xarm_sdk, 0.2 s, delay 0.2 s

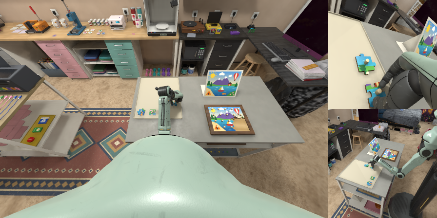R 647 -98 34, 0 1 -100, 64 -77 0, 13, tips 20 33 148, 21 78 150, 8 52 89, -13 49 80. Base. Head 0 57. Camera 99 -18 774, 54 1 -84, 0 -100 -1
arm.set_servo_cartesian([646.5, -97.8, 34.0, -179.8, -0.4, 40.1])
arm.set_gripper_position(97)
arm.move_thumb(19.6, 33.2, 148.3)
arm.move_index(20.7, 78.4, 150.3)
arm.move_middle(7.8, 52.4, 89.2)
arm.move_ring(-13.5, 48.7, 79.7)
base.move(0.0, 0.0, 0.0)
head.move(0.0, 57.3)

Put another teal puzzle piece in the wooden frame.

arm.set_servo_cartesian([649.0, -99.5, 32.5, -179.8, 0.3, 39.6])
arm.set_gripper_position(22)
arm.move_thumb(19.7, 39.1, 148.3)
arm.move_index(21.9, 68.1, 150.4)
arm.move_middle(8.2, 52.9, 89.1)
arm.move_ring(-13.5, 48.7, 79.8)
base.move(-0.1, 0.0, 0.0)
